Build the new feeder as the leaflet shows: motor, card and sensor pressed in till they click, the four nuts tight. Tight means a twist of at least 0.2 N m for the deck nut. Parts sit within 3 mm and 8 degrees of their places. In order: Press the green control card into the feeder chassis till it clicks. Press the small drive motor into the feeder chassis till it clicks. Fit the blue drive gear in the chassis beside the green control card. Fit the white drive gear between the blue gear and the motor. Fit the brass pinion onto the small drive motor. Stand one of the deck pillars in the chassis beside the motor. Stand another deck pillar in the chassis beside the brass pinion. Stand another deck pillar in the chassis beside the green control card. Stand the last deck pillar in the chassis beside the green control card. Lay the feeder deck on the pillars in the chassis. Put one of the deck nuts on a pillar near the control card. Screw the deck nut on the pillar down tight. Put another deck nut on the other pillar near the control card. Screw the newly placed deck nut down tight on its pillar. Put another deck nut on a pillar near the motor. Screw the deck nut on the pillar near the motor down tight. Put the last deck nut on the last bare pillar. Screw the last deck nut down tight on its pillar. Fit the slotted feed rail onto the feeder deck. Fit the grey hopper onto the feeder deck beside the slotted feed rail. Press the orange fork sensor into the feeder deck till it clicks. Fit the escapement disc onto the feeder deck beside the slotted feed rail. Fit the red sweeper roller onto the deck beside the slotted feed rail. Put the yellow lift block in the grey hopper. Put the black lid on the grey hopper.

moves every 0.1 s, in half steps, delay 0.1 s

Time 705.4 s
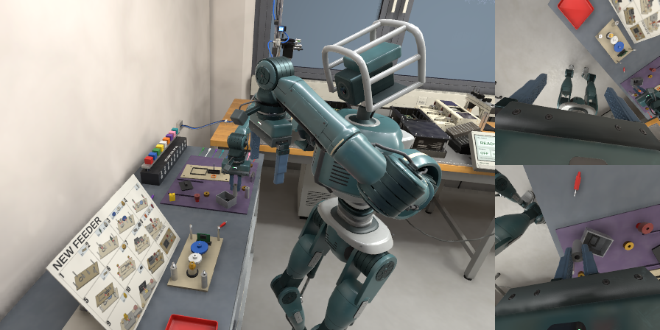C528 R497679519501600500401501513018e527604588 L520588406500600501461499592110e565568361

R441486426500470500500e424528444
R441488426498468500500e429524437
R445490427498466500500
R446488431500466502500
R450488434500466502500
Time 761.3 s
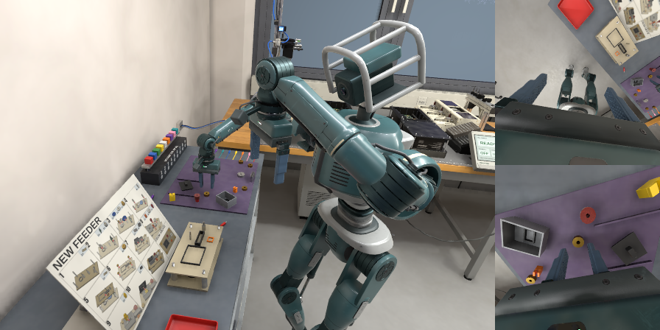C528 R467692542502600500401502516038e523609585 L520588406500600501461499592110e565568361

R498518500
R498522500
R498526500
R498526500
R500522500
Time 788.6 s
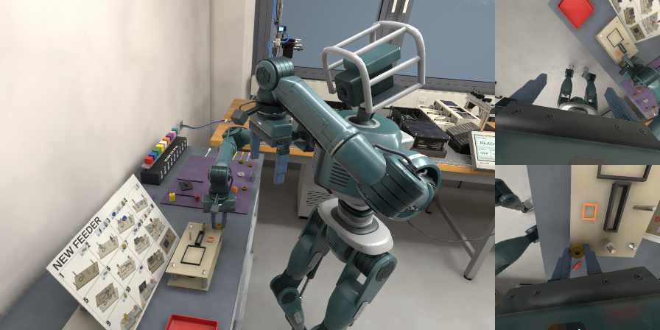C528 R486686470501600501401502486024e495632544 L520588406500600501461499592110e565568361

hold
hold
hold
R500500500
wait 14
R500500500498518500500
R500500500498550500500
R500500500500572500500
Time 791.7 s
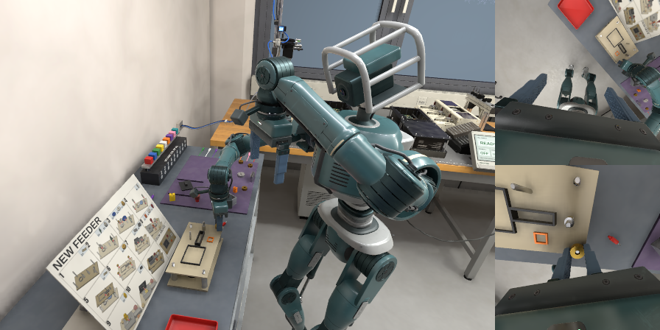C528 R485686470501600499488501599024e499639544 L520588406500600501461499592110e565568361

R500500500500580500500
R500500500500580500500
R500500500500580502500
R500500500500580502500
R500500500500580500500
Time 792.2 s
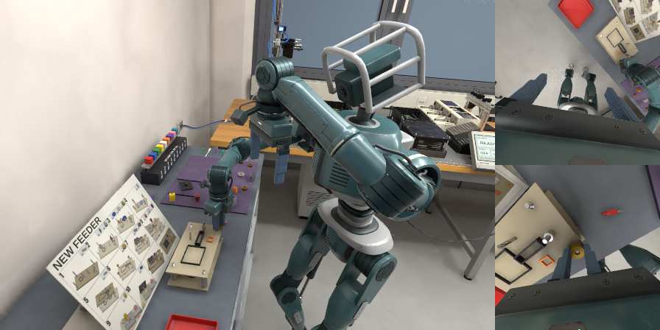C528 R485686471499600499559501581024e501643543 L520588406500600501461499592110e565568361

R500500500500578500500
R500500500500580500500
R500500500500580500500
R500500500500562500500
R500500500500530500500
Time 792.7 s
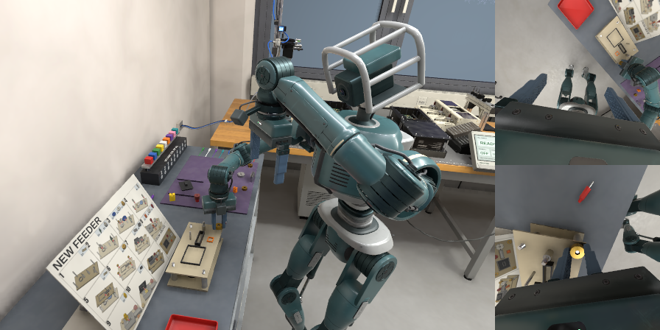C528 R485686471499600500598501521024e504648541 L520588406500600501461499592110e565568361

R500500500500508500500
hold
hold
R500500500500500500514
hold
hold
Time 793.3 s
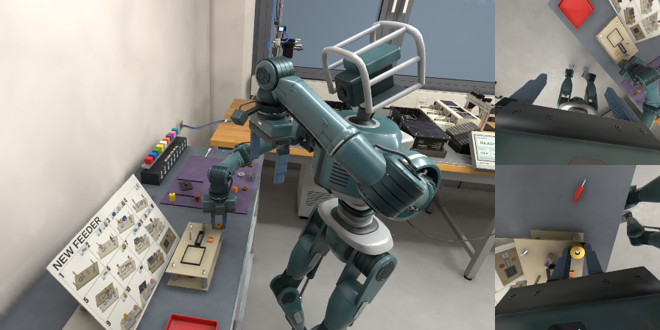C528 R485687471499600500599501514031e504649541 L520588406500600501461499592110e565568361

hold
hold
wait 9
R500500500500486500500
R500500500500462500500
R500500500500444500500
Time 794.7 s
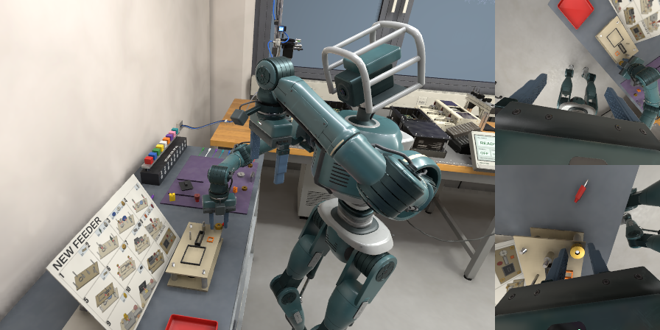C528 R485686471499600500598501522038e504649541 L520588406500600501461499592110e565568361

R500500500500438500500
R500500500500438500500
R500500500500438500500
R500500500500438500500
R500500500500438498500
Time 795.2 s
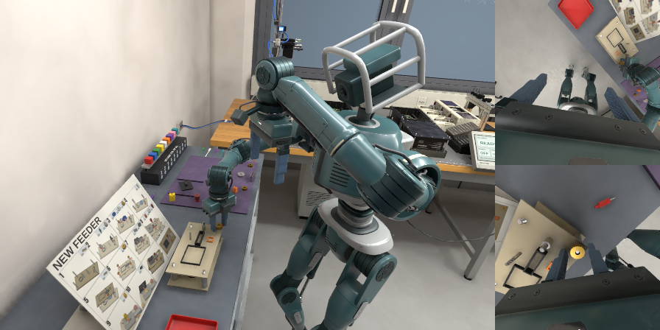C528 R485687471499600499574501567038e502645542 L520588406500600501461499592110e565568361

R500500502500438498500
R498500500500438500500
R500500500500438500500
R500498500500440500500
R500500500500440500500
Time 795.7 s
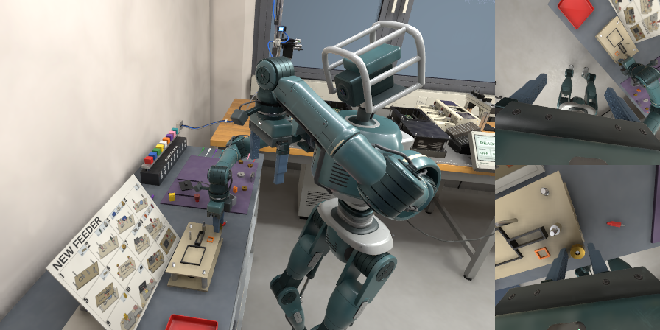C528 R484686470500600499520501598038e500641543 L520588406500600501461499592110e565568361

R500500500500438500500
R500500500500436498500
R500500500500438498500
R500500500500438500500
R500500500500440500500
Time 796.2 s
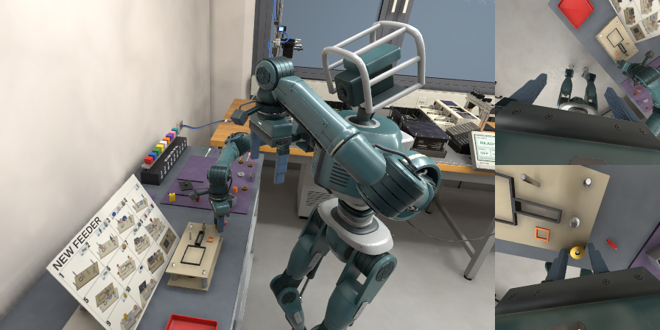C528 R485687470501600500463501593038e498638544 L520588406500600501461499592110e565568361

R500500500500438500500
R500500500498438500500
R500500500500438498500
R500500500500438500500
R500500500500438500500
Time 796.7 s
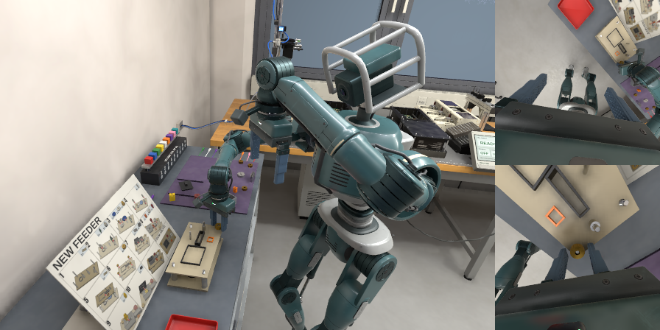C528 R485687470502600500418501557038e497635544 L520588406500600501461499592110e565568361

R500500502500438500500
R500500500500438500500
R500500500500438498500
R500500500500438498500
R500500500500452500500
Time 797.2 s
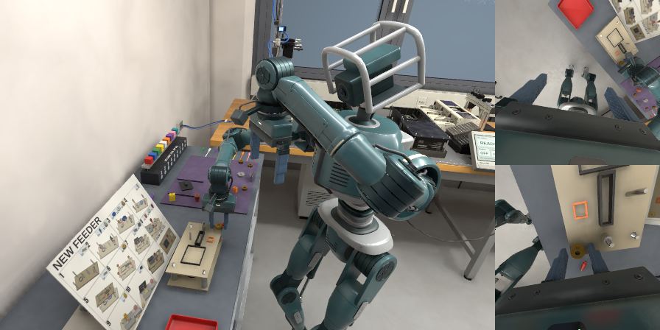C528 R486687470502600501400502502038e496633544 L520588406500600501461499592110e565568361

hold
R500498500500494500500
R500500500
hold
hold
R500500498
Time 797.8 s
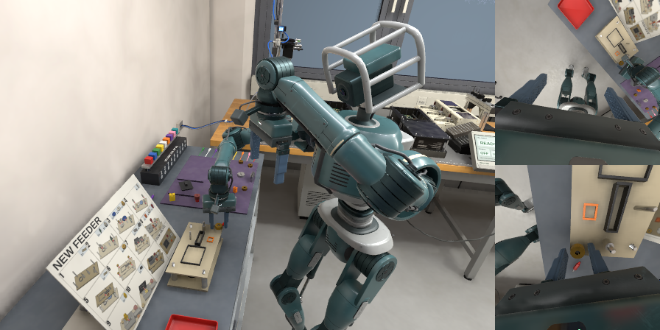C528 R486687470502600501401502486038e495632544 L520588406500600501461499592110e565568361

hold
hold
hold
R500500500500500500495
hold
R500500500500500500495
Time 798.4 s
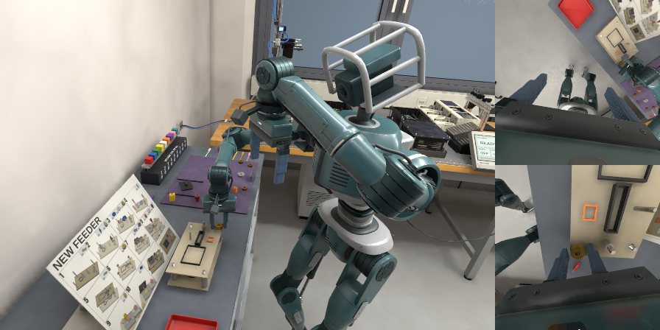C528 R486687469502600501401502486033e495632544 L520588406500600501461499592110e565568361

hold
R500500500500500500495
hold
R500500500500500500495
hold
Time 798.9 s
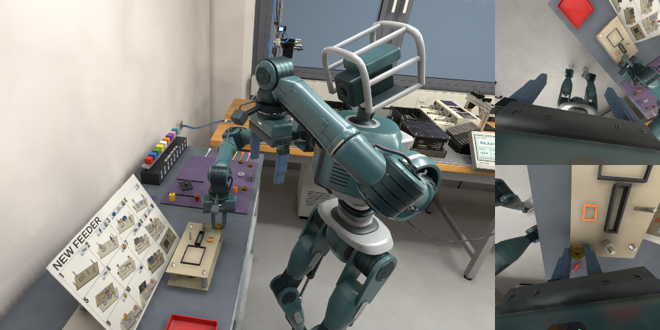C528 R486687469502600501401502486025e495632544 L520588406500600501461499592110e565568361

R500500500500500500495
R500500500500500500504
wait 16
R500500500500518500500
R500500500500550500500
R500500500500572500500
R500500500500580500500
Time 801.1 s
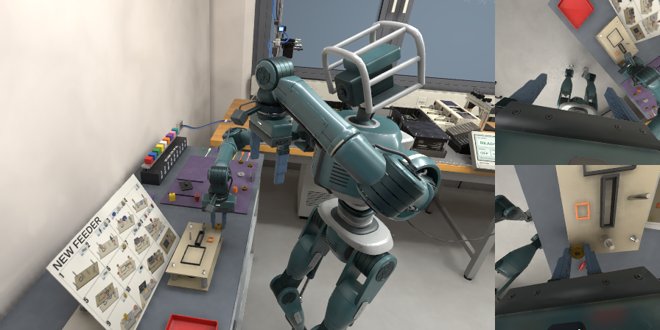C528 R486687469502600501401502510024e496633544 L520588406500600501461499592110e565568361

R500500502500580502500
R500500502500580502500
R500500500500580500500
R500500500500578500500
R500500500500580500500
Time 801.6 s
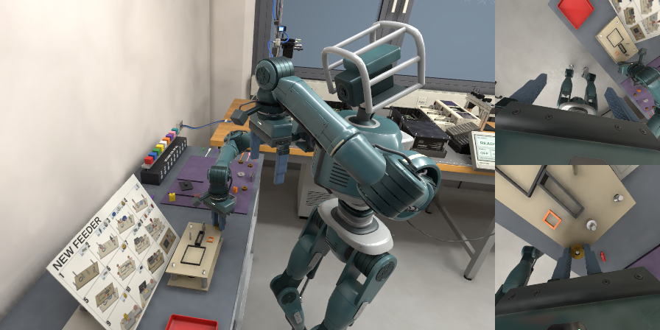C528 R485687470502600500434501575024e497636544 L520588406500600501461499592110e565568361

R500500502500582500500
R500500502500580500500
R500500502500580500500
R500500500502580500500
R500500500502580500500
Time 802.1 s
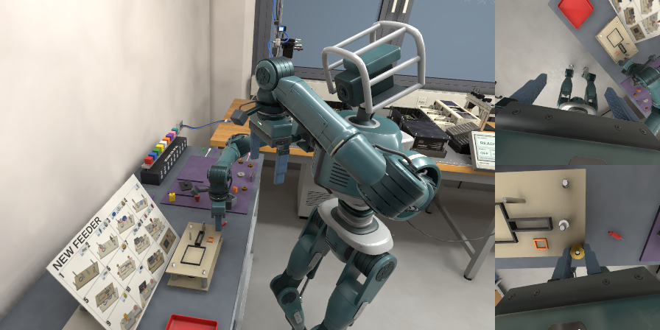C528 R484687470501600499503501600024e499640544 L520588406500600501461499592110e565568361

R500500500500580502500
R500500500500580502500
R500500500500580500500
R500500500500580500500
R500500500500580500500
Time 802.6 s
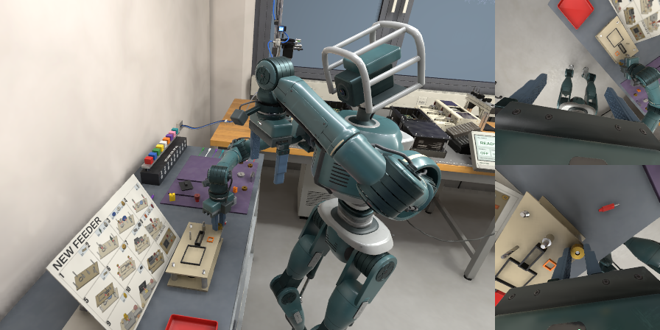C528 R484687471499600499570501571024e501644543 L520588406500600501461499592110e565568361

R500500500500578500500
R500500500500578500500
R500500500500562500500
R500500500500532500500
hold
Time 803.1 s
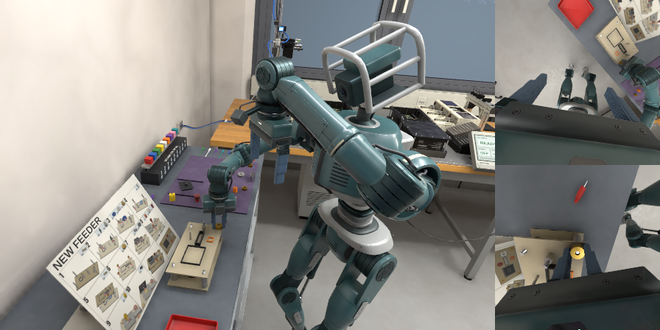C528 R485687471499600500599501515024e504649541 L520588406500600501461499592110e565568361

hold
R500500500500500500514
hold
hold
hold
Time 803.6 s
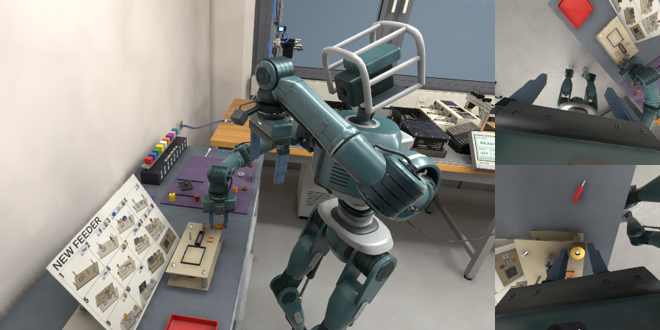C528 R485687471499600500599501513038e504649541 L520588406500600501461499592110e565568361

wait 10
R500500500500486500500
R500500500500462500500
R500500500500444500500
R500500500500438500500
R500500500500438500500
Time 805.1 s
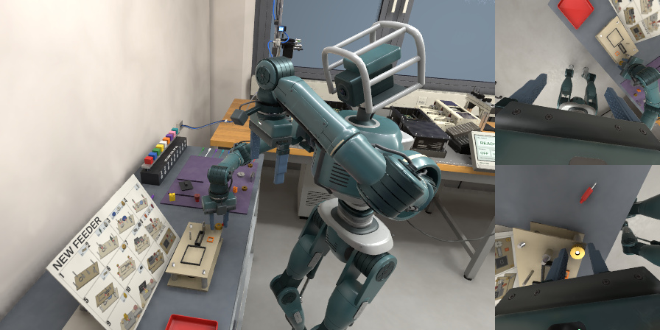C528 R485687471499600500593501537038e503647542 L520588406500600501461499592110e565568361

R500500500500438500500
R500500498500438498500
R502500498500438498500
R502500500500438500500
R500500500500440500500
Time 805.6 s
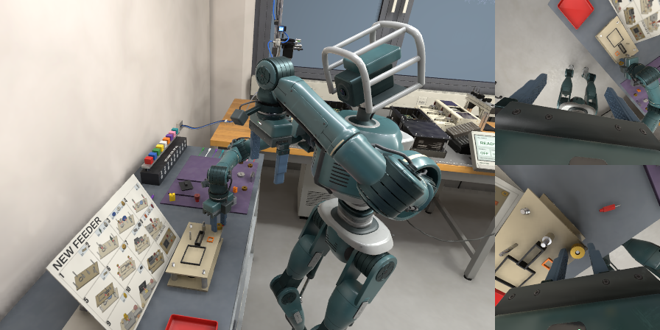C528 R485687470500600499557500582038e501644542 L520588406500600501461499592110e565568361

R500500502500438500500
R498500500500438500500
R498500500500438500500
R500500500500438500500
R500500500500438498500
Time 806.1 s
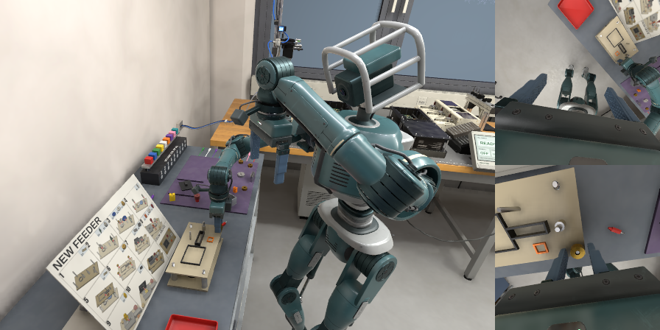C528 R484687470501600500502500600038e499640543 L520588406500600501461499592110e565568361

R500500500500438498500
R500500500500440500500
R500498500498440500500
R500500502500440500500
R500500502500438500500
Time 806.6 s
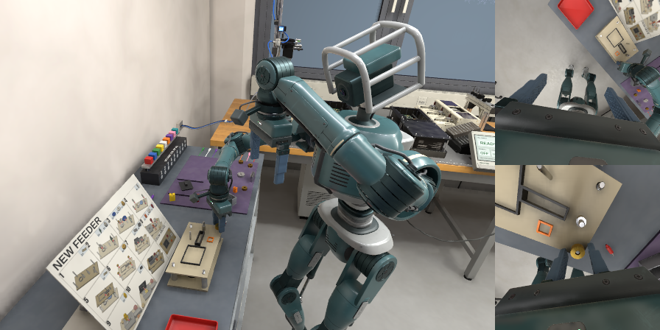C528 R485687470501600500447501585038e498637544 L520588406500600501461499592110e565568361

R500500500500438500500
R500500498500438500500
R500500498500438498500
R500500500500438498500
R500500500500438500500
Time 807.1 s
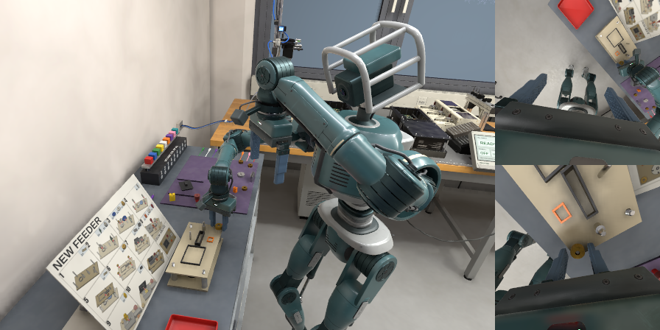C528 R485687469502600501409501542038e496634544 L520588406500600501461499592110e565568361

R500500500500440500500
R500500500500440500500
R500500500500452500500
R500500500500476500500
hold
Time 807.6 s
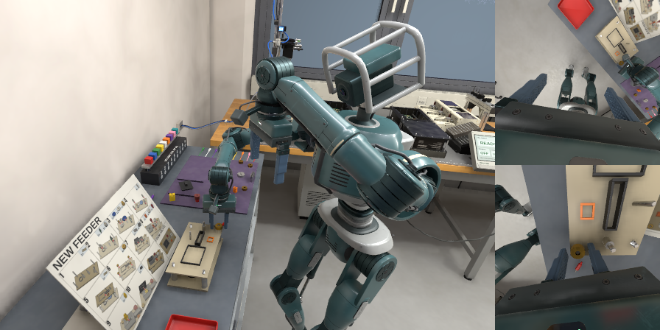C528 R486687470501600502401501489038e495632544 L520588406500600501461499592110e565568361

hold
hold
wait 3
R500500500500500500495
hold
R500500500500500500495
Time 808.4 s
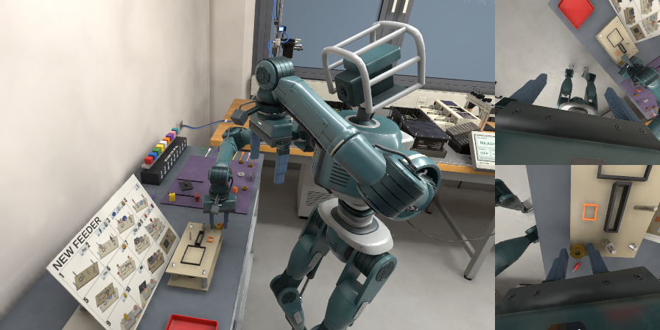C528 R486687470501600502401501487033e495632544 L520588406500600501461499592110e565568361

hold
R500500500500500500495
hold
R500500500500500500495
hold
R500500500500500500495
R500500500500500500504
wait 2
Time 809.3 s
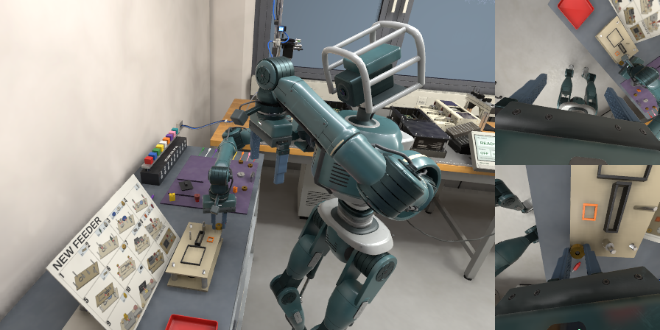C528 R486687470501600502401501487024e495632544 L520588406500600501461499592110e565568361

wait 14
R500500500500518500500
R500500500500550500500
R500500500500572500500
R500500500500578500500
R500500500500580500500
